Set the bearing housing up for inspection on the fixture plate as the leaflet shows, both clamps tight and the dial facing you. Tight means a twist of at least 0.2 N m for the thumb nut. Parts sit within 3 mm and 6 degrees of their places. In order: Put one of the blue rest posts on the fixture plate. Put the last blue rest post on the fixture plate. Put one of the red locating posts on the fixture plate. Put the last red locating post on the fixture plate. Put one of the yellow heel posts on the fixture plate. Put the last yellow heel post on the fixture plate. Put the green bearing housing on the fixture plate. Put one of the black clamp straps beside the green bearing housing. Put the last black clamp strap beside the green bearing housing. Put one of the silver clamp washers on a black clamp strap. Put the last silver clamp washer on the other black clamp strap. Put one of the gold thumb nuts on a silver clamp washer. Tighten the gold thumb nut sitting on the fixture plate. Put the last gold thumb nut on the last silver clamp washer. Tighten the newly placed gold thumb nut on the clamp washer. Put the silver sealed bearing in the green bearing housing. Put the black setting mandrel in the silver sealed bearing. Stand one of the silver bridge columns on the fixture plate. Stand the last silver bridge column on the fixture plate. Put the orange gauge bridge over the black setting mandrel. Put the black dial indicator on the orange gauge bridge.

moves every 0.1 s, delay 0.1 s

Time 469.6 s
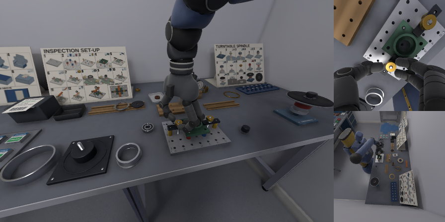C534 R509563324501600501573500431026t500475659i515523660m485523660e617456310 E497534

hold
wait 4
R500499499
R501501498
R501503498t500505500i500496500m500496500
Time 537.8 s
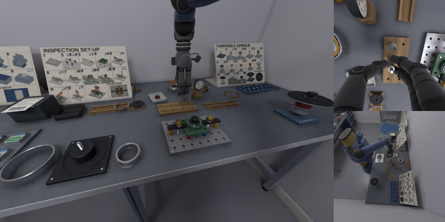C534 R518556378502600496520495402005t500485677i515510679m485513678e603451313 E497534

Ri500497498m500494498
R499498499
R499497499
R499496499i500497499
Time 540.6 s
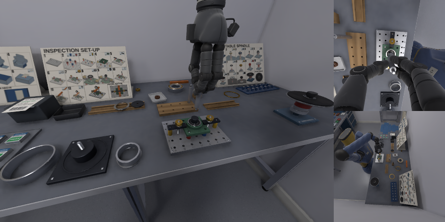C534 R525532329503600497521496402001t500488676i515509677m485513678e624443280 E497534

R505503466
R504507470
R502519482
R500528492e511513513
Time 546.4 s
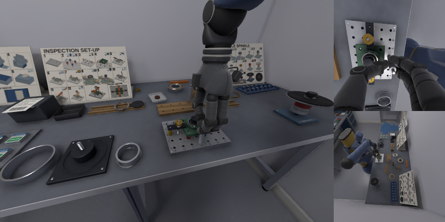C534 R527556314500600490521490403000t500488676i515509677m485513678e636458293 E497534

hold
R499500499
hold
R499500499
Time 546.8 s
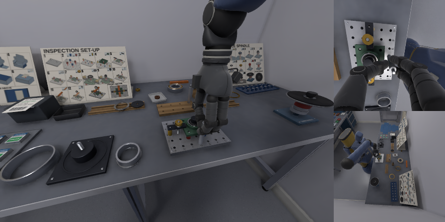C534 R527557314500599490521490403000t500488676i515509677m485513678e636458294 E497534

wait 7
Rt500506497i500497499m500494498
Rt500501499i500502500m500499499
Rt500493500i500508501m500505500
Rt500490501i500511501m500508500
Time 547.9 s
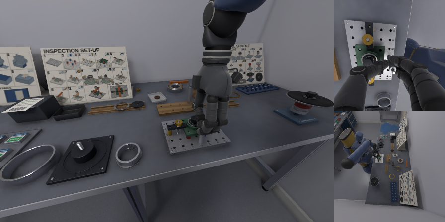C534 R527557314500599490521490403002t500487676i515510677m485513678e636458294 E497534

Rt500490501i500511501m500508500
Rt500495500m500505500
Ri500502500m500502500
hold
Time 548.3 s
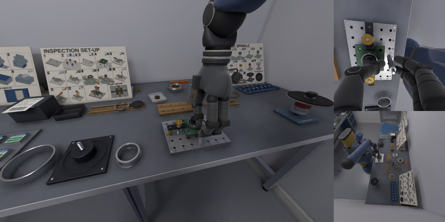C534 R527557314500599490521490403021t500478677i515521678m485521678e636458294 E497534

R499498498t500498500i500501500m500501500
R499497497
R499494497t500497500i500503500m500503500
R500489498
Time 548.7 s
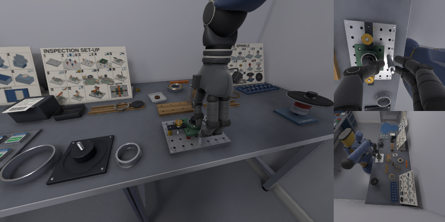C534 R527556313500599490521490403023t500476676i515522678m485522678e636458293 E497534

R499483499t500497500i500503500m500503500e503497489
R499476499
R498470499
R499467502i500501500m500501500e498489485
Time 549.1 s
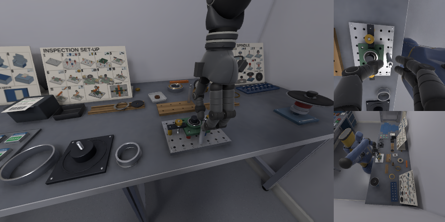C534 R527548313500600490521490403029t500473676i515525678m485525678e636456289 E497534

R500472504
R500484502
hold
hold
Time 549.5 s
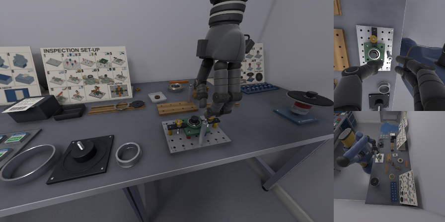C534 R528539314500599490521490403030t500473676i515526678m485526678e635452285 E497534

hold
hold
R500497512
R501495526e494497504
R500496534
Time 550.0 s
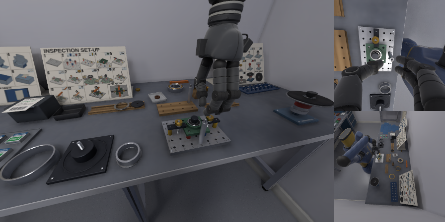C534 R528539318500599490521490403030t500473676i515526678m485526678e634452285 E497534

R499498533e490496507
R499499533e486489498
R500498533e484487495
R499498533
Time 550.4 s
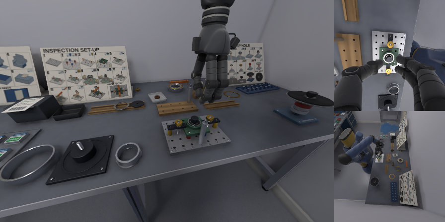C534 R528538332500599489521489403030t500473676i515526678m485526678e628449287 E497534

R499499534502501500500e487496509
R499500535
R500499534
R500499533502500499500
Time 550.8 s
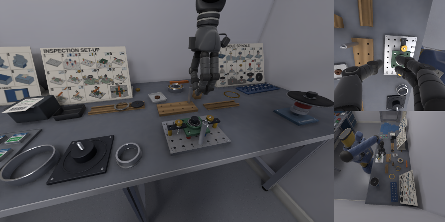C534 R529539347500599490520490403030t500473676i515526678m485526678e622446290 E497534

R500499532e484497511
R499499532
R499499533
R499500534
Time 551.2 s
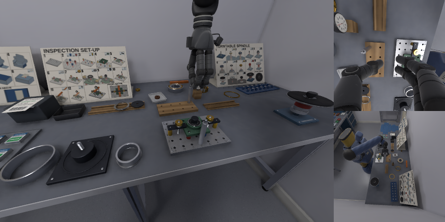C534 R529539361500600490520491402030t500473676i515526678m485526678e615445296 E497534

R499500534e482500514
R500501533
R500503530
R500514522
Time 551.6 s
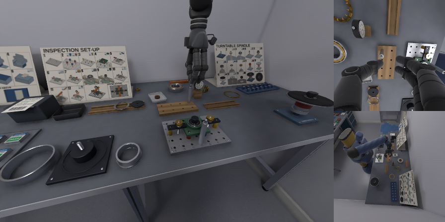C534 R530539376500600490520491402030t500473676i515526678m485526678e608445302 E497534

R500525513
R500529505
R499526500e509512511
R499521498
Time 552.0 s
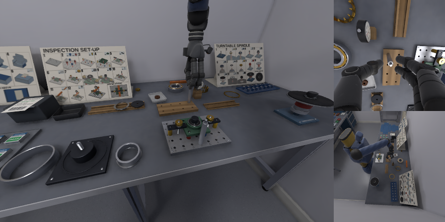C534 R530550381501600491520491402030t500473676i515526678m485526678e607450309 E497534

R499516499
R499512499
R499507499
R499503499
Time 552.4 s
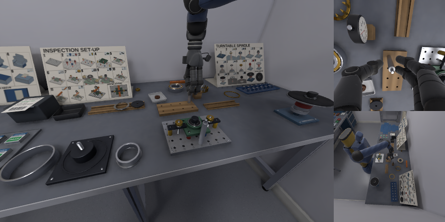C534 R530556381501600491520491402030t500473676i515526678m485526678e610453311 E497534

hold
hold
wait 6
R499498498
Rt500504500i500496500m500496500
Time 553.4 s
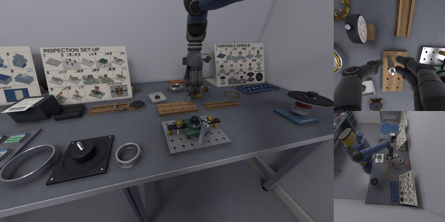C534 R530557381501600491520491402030t500473676i515526678m485526678e610454312 E497534

R498498499t500505500i500495500m500495500
Ri500495500m500495500
Rt500505500i500495500m500495500
Rt500505500i500495500m500495500
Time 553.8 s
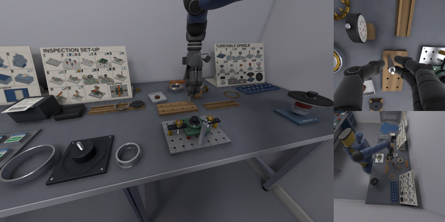C534 R530557381501600491520491402021t500477676i515521678m485521678e610453312 E497534

Rt500505500i500495500m500495500
Rt500505500i500495500m500495500
Rt500505500i500495500m500495500
Rt500505500i500495500m500495500
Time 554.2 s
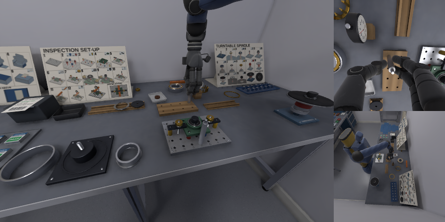C534 R530557381501600491520491402009t500484676i515515678m485515678e610454312 E497534

Rt500505500i500495500m500494500
Rt500499500i500494500m500499500
Rt500502499i500498499m500497499
Rt500506498i500497498m500496498
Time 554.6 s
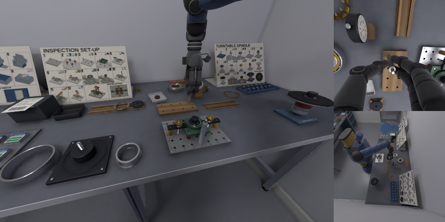C534 R530557381501600491520491402004t500485677i515511679m485513679e610453312 E497534

Rt500508497m500496498
Rt500505498
hold
R499497499
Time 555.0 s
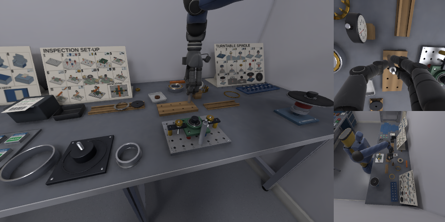C534 R530557381501600491520491402002t500487676i515511678m485513678e610454312 E497534

R500496499
R499495499t500505498
R499494499
R499493499m500495498
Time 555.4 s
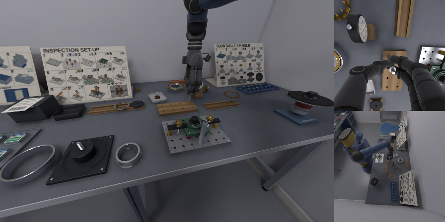C534 R530556381500600491520491402002t500487676i515511678m485512678e610453312 E497534

R499491499
R499488499i500497499
R499484498t500506497
R498482493i500496498
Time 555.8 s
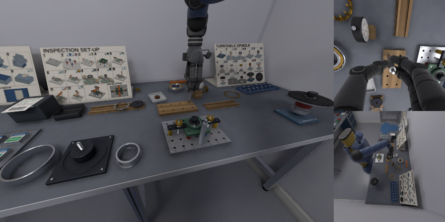C534 R530552381500600491520491402002t500487676i515511678m485512678e609452310 E497534

R497482487t500507497m500494497
R495487479e503493488
R494493474
R493497472
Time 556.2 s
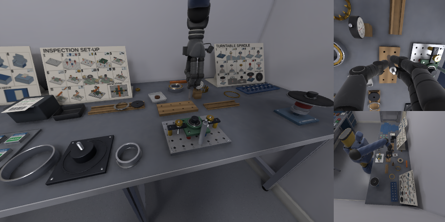C534 R528546375501600492520492402001t500487676i515510677m485512678e609449306 E497534

R494499472
R494499473
R493498473
R492499472e509500493
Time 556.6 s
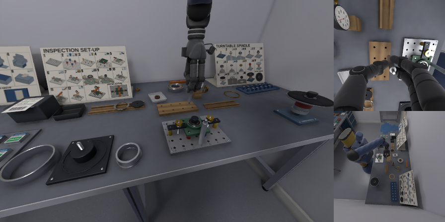C534 R526546365501600492520492402001t500488676i515510677m485512678e614449302 E497534

R493500470
R494500471
R493500472
R493501474
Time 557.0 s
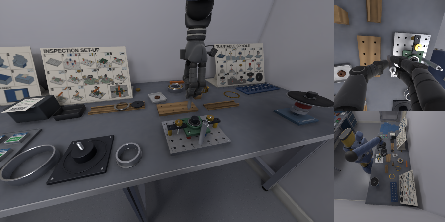C534 R524547353501600492520492402001t500488676i515510677m485512678e617449299 E497534

R494504475e509503496
R496508482
R498510490
R499510496
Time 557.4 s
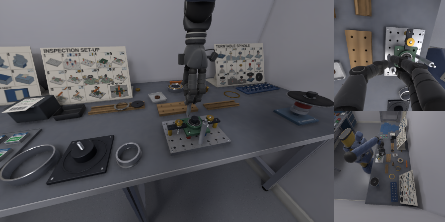C534 R521550343501600492520492402001t500488676i515510677m485512678e620449298 E497534

R500507497
R500503497
hold
hold
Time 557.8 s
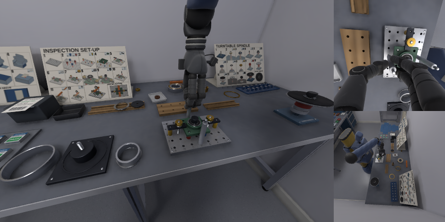C534 R521553342501600491520491402001t500488676i515510677m485512678e621451300 E497534

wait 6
R498500501
R497502502499500500500
hold
hold
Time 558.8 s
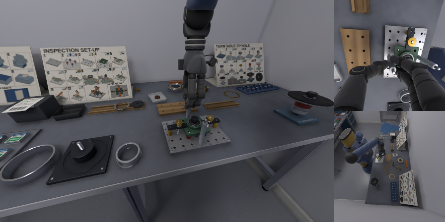C534 R521553343500600491520491402001t500488676i515510677m485512678e620451301 E497534

hold
hold
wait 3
Ri500498500m500493498
hold
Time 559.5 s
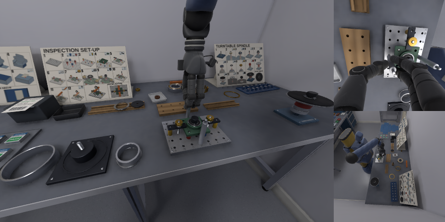C534 R521553343500600490520490402001t500488676i515510677m485512678e620452301 E497534

hold
R500499498t500506498i500496498m500494498
hold
hold
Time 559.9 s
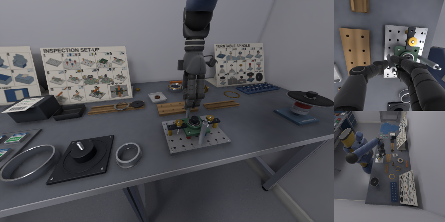C534 R521553343500600490520490402001t500488676i515510678m485512678e621452301 E497534

hold
hold
R499499499
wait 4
R499500499
hold
R499500499
